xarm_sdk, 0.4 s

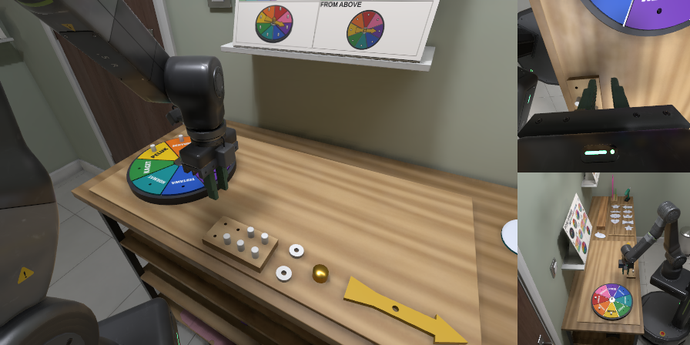R 318 264 90, 0 0 -100, 82 57 0, 23. Base. Camera 241 -153 444, 30 73 -61, 91 -41 -5
arm.set_servo_cartesian([318.3, 264.5, 89.8, 179.9, -0.1, 124.8])
arm.set_gripper_position(181)
base.move(0.0, 0.0, 0.0)

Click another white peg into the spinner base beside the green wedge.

arm.set_servo_cartesian([302.5, 182.5, 69.6, 180.1, 0.2, 124.8])
